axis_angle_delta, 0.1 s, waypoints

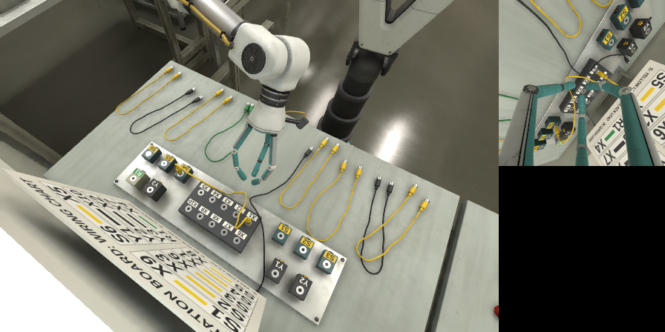R 542 -167 118, 52 0 -85, 85 -4 52, 22, tips 0 -22 199, 13 8 199, -13 8 199. Base. Camera 772 -46 688, -40 -22 -89, -45 89 -2

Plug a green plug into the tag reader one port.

position: -4.6 -3.1 0.3; rotation: -0.06 0.99 0.14 15.4; gripper: 2.2; index: 0.0 0.0 0.0; middle: 0.0 0.0 0.0
base: 0.1 -0.1 0.0
